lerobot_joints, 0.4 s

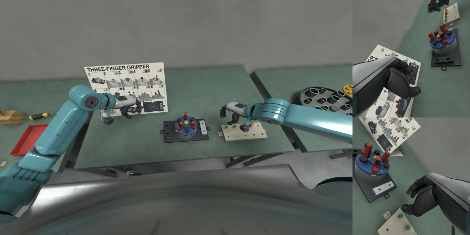R joints 36 74 -64 126 34 -46 47, 379 -279 149, 0 1 -100, 95 32 1, 30, tips 15 24 124, 24 69 125, 7 70 125. L joints 23 37 -27 114 49 -74 -6, 431 176 173, 1 0 -100, -71 71 -1, 30, tips 15 -24 124, 24 -70 125, 6 -69 125. Torso joints 459. Base. Camera 96 -5 651, 53 -4 -85, -8 -100 0
{"right_j1.pos": 35.5, "right_j2.pos": 74.4, "right_j3.pos": -64.0, "right_j4.pos": 126.1, "right_j5.pos": 34.3, "right_j6.pos": -45.6, "right_j7.pos": 47.5, "right_grip.pos": 32, "right_thumb_x.pos": 15.4, "right_thumb_y.pos": 24.2, "right_thumb_z.pos": 124.0, "right_index_x.pos": 23.6, "right_index_y.pos": 69.5, "right_index_z.pos": 125.4, "right_middle_x.pos": 6.8, "right_middle_y.pos": 69.5, "right_middle_z.pos": 125.2, "left_j1.pos": 22.7, "left_j2.pos": 36.6, "left_j3.pos": -27.0, "left_j4.pos": 114.3, "left_j5.pos": 48.9, "left_j6.pos": -74.2, "left_j7.pos": -6.4, "left_grip.pos": 32, "left_thumb_x.pos": 15.3, "left_thumb_y.pos": -24.1, "left_thumb_z.pos": 124.4, "left_index_x.pos": 23.9, "left_index_y.pos": -69.5, "left_index_z.pos": 125.3, "left_middle_x.pos": 6.4, "left_middle_y.pos": -69.2, "left_middle_z.pos": 125.0, "t1.pos": 459.3, "forward.pos": 0.0, "left.pos": 0.0, "turn_left.pos": 0.0}

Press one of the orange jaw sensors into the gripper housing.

{"right_j1.pos": 30.8, "right_j2.pos": 83.8, "right_j3.pos": -64.4, "right_j4.pos": 116.0, "right_j5.pos": 37.9, "right_j6.pos": -30.1, "right_j7.pos": 45.6, "right_grip.pos": 31, "right_thumb_x.pos": 15.4, "right_thumb_y.pos": 25.0, "right_thumb_z.pos": 124.0, "right_index_x.pos": 24.5, "right_index_y.pos": 69.5, "right_index_z.pos": 126.2, "right_middle_x.pos": 6.8, "right_middle_y.pos": 68.9, "right_middle_z.pos": 125.1, "left_j1.pos": 22.8, "left_j2.pos": 36.6, "left_j3.pos": -27.0, "left_j4.pos": 114.3, "left_j5.pos": 48.9, "left_j6.pos": -74.3, "left_j7.pos": -6.4, "left_grip.pos": 32, "left_thumb_x.pos": 15.3, "left_thumb_y.pos": -23.8, "left_thumb_z.pos": 124.4, "left_index_x.pos": 23.9, "left_index_y.pos": -69.8, "left_index_z.pos": 125.3, "left_middle_x.pos": 6.4, "left_middle_y.pos": -69.7, "left_middle_z.pos": 125.2, "t1.pos": 459.3, "forward.pos": 0.0, "left.pos": 0.0, "turn_left.pos": 0.0}
